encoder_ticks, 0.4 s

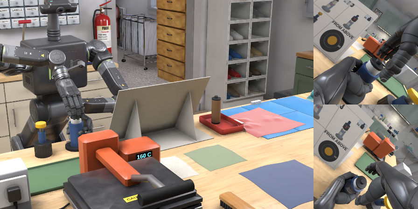R joints 125 44 -114 117 71 -68 81, 496 -159 990, 0 1 -100, 100 -5 0, 88, tips 15 -5 124, 21 97 126, 4 98 126, -12 99 122, -28 99 105. L joints 53 6 -80 100 -23 -70 154, 504 -167 907, 51 -81 -28, -85 -53 -1, 40, tips 15 -20 124, 21 -74 125, 5 -77 125, -12 -80 121, -27 -88 110. Torso joints 247. Base. Camera 1957 -902 1539, -74 59 -31, 62 78 0
3465,2543,748,3375,2853,1275,2969,88,15,-5,124,21,97,126,4,98,126,-12,99,122,-28,99,105,2648,2119,1139,3190,1786,1250,3796,40,15,-20,124,21,-74,125,5,-77,125,-12,-80,121,-27,-88,110,247,0,0,2048

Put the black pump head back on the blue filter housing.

3492,2811,765,3369,2987,1403,2747,88,15,-5,124,21,98,125,4,98,126,-12,99,122,-28,99,105,2646,2120,1137,3188,1787,1250,3797,25,14,-55,112,20,-52,119,5,-65,122,-13,-75,121,-27,-89,110,247,0,0,2048
